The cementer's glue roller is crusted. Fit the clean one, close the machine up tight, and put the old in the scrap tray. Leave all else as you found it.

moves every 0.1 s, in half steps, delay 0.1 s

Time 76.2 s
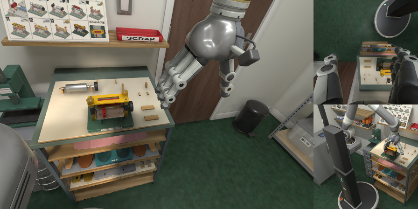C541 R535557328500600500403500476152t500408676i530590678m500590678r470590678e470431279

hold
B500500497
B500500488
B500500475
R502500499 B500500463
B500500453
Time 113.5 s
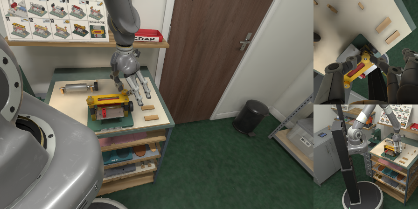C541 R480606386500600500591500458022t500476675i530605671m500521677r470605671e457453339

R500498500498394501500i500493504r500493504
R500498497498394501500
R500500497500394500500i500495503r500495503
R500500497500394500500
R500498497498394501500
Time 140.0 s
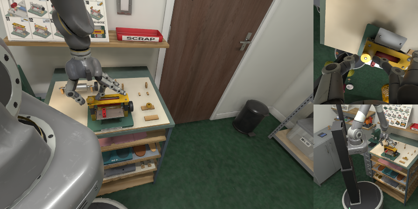C541 R448606367500600500593500537038t500468676i530625657m500529678r470624657e447445330

R500500500500606500500
R500500500500606500500
R500500500502606499500
R500500500500606497500
R500500500500606500500
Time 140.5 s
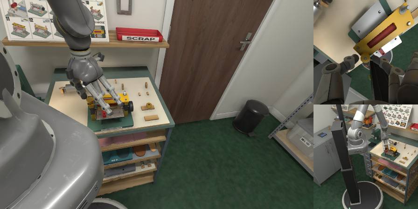C541 R448606367500600500579500438038t500468676i530625657m500529678r470624657e435447328

R500500500500606500500e461508496
R502500499500606500500
R500500500500606500500
R500500500499602498500
R498500501500568497500
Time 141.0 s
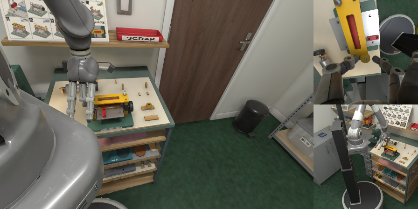C541 R448606367500600500488500401038t500468676i530625657m500529678r470624657e423451327

R500500500502524499500
hold
hold
Rt500503500m500498501
R499500498500500500500t500506500m500496501
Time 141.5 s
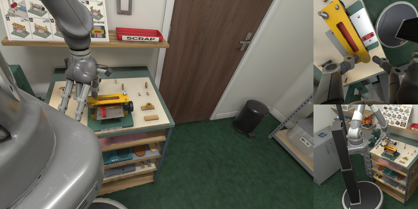C541 R448606367500600500477500403038t500468676i530625657m500529678r470624657e421451326

Rm500495500
Rt500506500m500494500
Rt500501500m500494500
R500500500500492500500m500495500
R500500500500454500500t500505498i500499501m500495498
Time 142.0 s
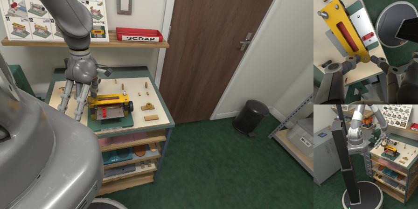C541 R448606367500600500479500402027t500473677i530625657m500523679r470624657e421451326

R500500500500414500500t500511496i500494505m500488495r500497503
R501500502500396500500t500516495i500493506m500481492r500493506
R501498502500392500500t500515495i500492506m500480492r500491508
R500498500500392500500t500515495i500492506m500480492r500492506
R502498499500392500500i500492506r500491506
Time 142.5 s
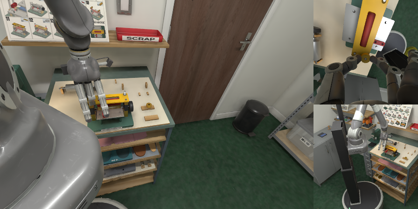C541 R448606367500600500559500420022t500476675i530617663m500521678r470617663e431448328

R502498499498394501500i500492505m500479492r500494504
R502500499498394501500i500492505
R502500499500394500500i500492505r500502499
R500498497500394500500i500492505
R500498497500394500500i500492505
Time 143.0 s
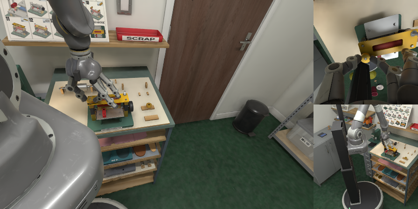C541 R448606367500600500598500521022t500476675i530603672m500521678r470606672e444446329

R502500499500392500500
R502500499498394501500
R502500499498394501500
R502500499500394500500
R502500499500394500500e542502501
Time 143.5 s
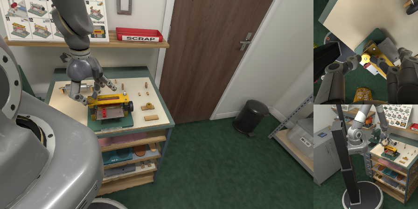C541 R448606367500600500531500595022t500476675i530598676m500521678r470607671e454445330

R502500499500394500500
R502500499500394500500
R502500499500394500500
R502500499497394500500
R502500499497392500500
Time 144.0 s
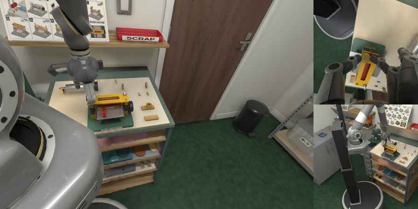C541 R448606367500600500434500575022t500476675i530598676m500521678r470607671e465446331

R502500499500394500500
R502500499500394500500
R502500499500394500500
R502500499500394500500
R502500499500394500500
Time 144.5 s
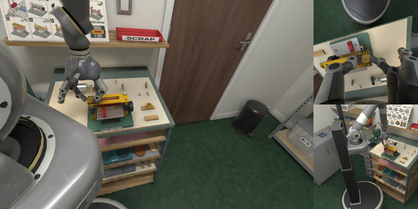C541 R448606367500600500402500482022t500477675i530598676m500522678r470607671e476449332

R502500499500394500500
R502500499500394500500
R502500499500394500500
R502502499500396500500
R502500499500398500500
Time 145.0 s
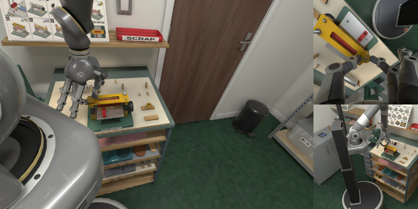C541 R448606367500600500465500406022t500477675i530598676m500521678r470607671e486452332

R502500499500402500500
R502502499500434500500
R502500499500476500500
hold
hold
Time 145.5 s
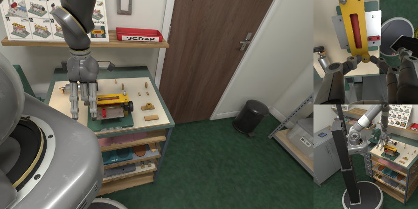C541 R448606367500600500514500401022t500476675i530598676m500521678r470607671e490454332

Rt500508497m500487495
Rt500501500m500498500
Rt500499500m500501500
R502502499500508500500t500498500m500502500
R500502500500544500500t500497500m500503500
R499500498500584500500t500494500i500505497m500506500r500503498
R499498498500600500500t500494500i500514491r500508494
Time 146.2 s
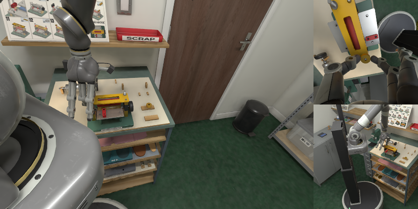C541 R448606367500600500480500402031t500472676i530599675m500526678r470608670e487453332

R500500500500602500500t500496500i500520487m500504500r500511492
R501500502500604500500i500516489r500508494
R501498502500606500500i500513490
R499500498500606500500r500505496
R499500498499606498500i500505496r500505495
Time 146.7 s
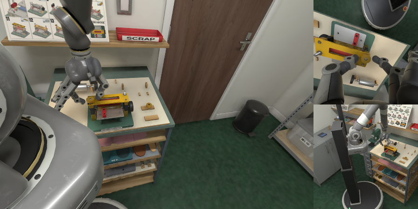C541 R448606367500600500406500465038t500468676i530622659m500529678r470618663e478449332

R500500500500608500500i500503498r500505495
R500500500500608500500r500505496
R502498499500606500500r500508493
R500498500500606500500i500501499
R500500500500606500500i500502498r500504496
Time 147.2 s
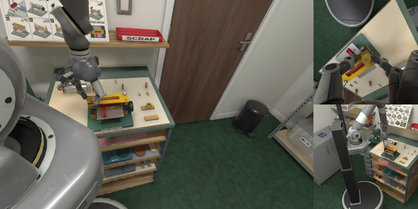C541 R448606367500600500423500563039t500468676i530623659m500530678r470624657e467447331

R500500500500606500500r500500499
R500500500500606500500
R500500500500606500500
R500500500500606500500i500503497r500501500
R499500498500606500500
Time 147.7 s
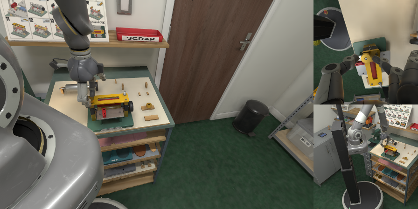C541 R448606367500600500515500599039t500468676i530623659m500530678r470625656e457445331

R499500498500606500500
R502500499500606500500
R502500499500606500500
R500500500500606500500
R500500500500606500500
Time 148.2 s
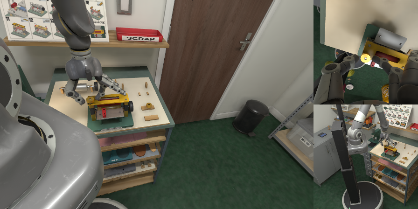C541 R448606367500600500593501537039t500468676i530622659m500530678r470625657e448445330

R500500500502606499500
R500500500500606497500
R499500498500606500500e462504498
R500500500500606500500
R503500500500606500500
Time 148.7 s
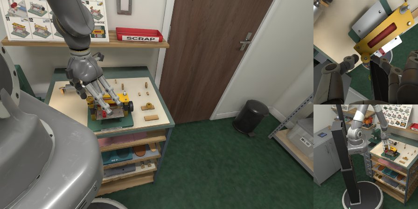C541 R448606367500600500579500438039t500468676i530622659m500530678r470625657e436447329

R500500500500606500500
R499500498499606498500e455512493
R500500500500606497500
R500500500502602499500
R500500500500568500500
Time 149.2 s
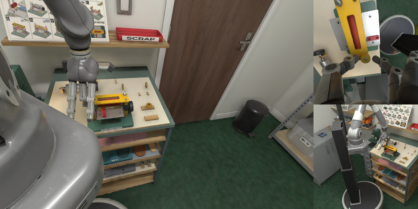C541 R448606367500600500488500401039t500468676i530622659m500530678r470625657e424450326

R500500500500526500500
hold
hold
Rt500503500i500502498m500497500
Rt500505500m500495500
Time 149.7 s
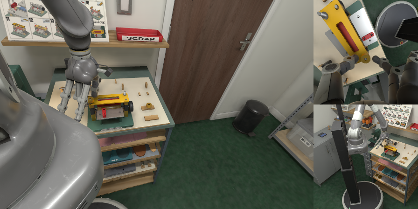C541 R448606367500600500477500403038t500468676i530622659m500529678r470625657e422451326

Rt500505500m500495500
Rt500505500m500495500
Rt500505500m500495500
R500500500500492500500t500501500m500495500
R500500500500454500500t500503499m500495498
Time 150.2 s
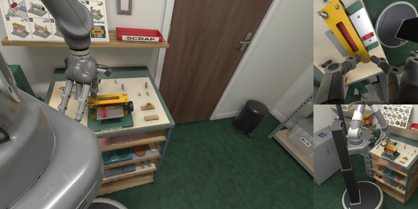C541 R448606367500600500479500402027t500473676i530621660m500524679r470625657e422451326

R500500500500412500500t500509497i500499500m500487495r500496503
R500500500500396500500t500514495i500496504m500480492r500492507
R500498500500392500500t500514495i500493505m500480492r500493506
R500498500500392500500t500514495i500493505m500479492r500492506
R500498500500394500500i500492506r500492506
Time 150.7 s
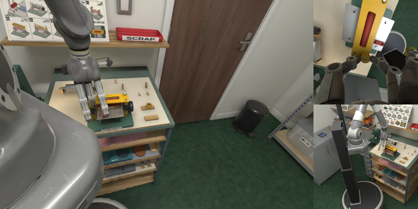C541 R448606367500600500568500427022t500475675i530613666m500521677r470616664e434447328

R500498500498394501500t500514495i500492505r500492506
R500498500498394501500i500494504r500492505
R500498500500394500500
R499498498500394500500i500496502r500497502
R500498497498394501500i500497502r500495502
